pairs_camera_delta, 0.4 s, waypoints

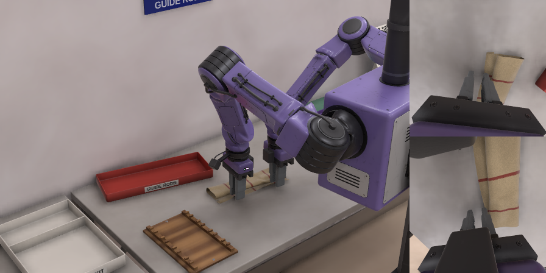R 222 134 1867, 2 89 46, -48 -40 78, 20. L 97 166 1809, 2 88 47, -48 -41 78, 21. Base. Camera 1815, -2 -89 -46

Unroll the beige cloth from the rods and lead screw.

R: position x=+0 y=+3 z=+6 rotation rx=+0.0 ry=+0.0 rz=-0.1 grip=+3 | L: position x=-8 y=+1 z=+2 rotation rx=-0.1 ry=-1.3 rz=-0.7 grip=-3 | base forward=+0 left=+0 turn_left=+0.0
